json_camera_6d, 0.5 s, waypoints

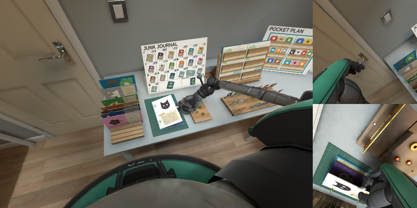R 127 11 653, -95 32 3, 23 60 77, 2, tips 15 35 124, 16 60 126, 6 44 72, -10 40 63, -22 39 57. L -363 -162 192, -1 56 83, 25 80 -54, 96, tips 15 12 123, 21 -106 124, 4 -106 125, -13 -107 122, -28 -104 102. Base. Head -14 54. Camera 577, 1 -56 -83
{"right": {"position": [0.127, 0.011, 0.653], "rotation": [-0.231, -0.732, 0.640, 0.228, 0.599, 0.767], "gripper": 0.002, "thumb": [0.015, 0.035, 0.124], "index": [0.016, 0.060, 0.126], "middle": [0.006, 0.044, 0.072], "ring": [-0.010, 0.040, 0.063], "little": [-0.022, 0.039, 0.057]}, "left": {"position": [-0.363, -0.162, 0.192], "rotation": [0.969, -0.199, 0.144, 0.246, 0.803, -0.543], "gripper": 0.096, "thumb": [0.015, 0.012, 0.123], "index": [0.021, -0.106, 0.124], "middle": [0.004, -0.106, 0.125], "ring": [-0.013, -0.107, 0.122], "little": [-0.028, -0.104, 0.102]}, "base": [0.000, 0.000, 0.000], "head": [-0.249, 0.947]}

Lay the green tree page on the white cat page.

{"right": {"position": [0.116, -0.033, 0.604], "rotation": [-0.415, -0.774, 0.478, 0.316, 0.371, 0.873], "gripper": 0.002, "thumb": [0.015, 0.034, 0.124], "index": [0.015, 0.060, 0.126], "middle": [0.006, 0.044, 0.073], "ring": [-0.010, 0.040, 0.065], "little": [-0.022, 0.039, 0.059]}, "left": {"position": [-0.363, -0.162, 0.191], "rotation": [0.969, -0.199, 0.144, 0.246, 0.803, -0.543], "gripper": 0.096, "thumb": [0.015, 0.012, 0.123], "index": [0.021, -0.106, 0.124], "middle": [0.004, -0.106, 0.125], "ring": [-0.013, -0.107, 0.122], "little": [-0.028, -0.104, 0.102]}, "base": [0.000, 0.000, 0.000], "head": [-0.249, 0.947]}
